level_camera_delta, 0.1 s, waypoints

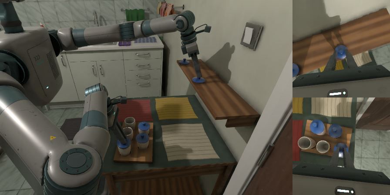R -116 565 518, 30 95 0, -1 0 -100, 17. L 259 342 746, 37 93 -5, -13 0 -99, 34. Base. Camera 1437, -1 54 84, 100 2 0

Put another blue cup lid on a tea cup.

R499502501500500500496 L507513498500500500498 B500500500
